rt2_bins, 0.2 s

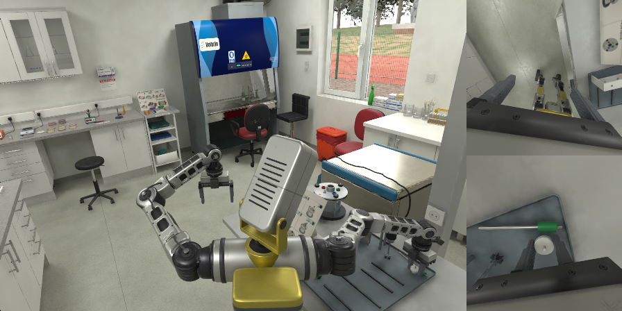R 335 -655 29, 0 0 -100, -91 -41 0, 34. L 407 165 373, 0 0 -100, 0 -100 0, 110. Base. Camera -626 30 1004, 92 5 -39, 3 -100 -7

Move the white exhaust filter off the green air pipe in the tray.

0 128 127 145 128 128 128 253 128 128 128 128 128 128 0 128 128 128
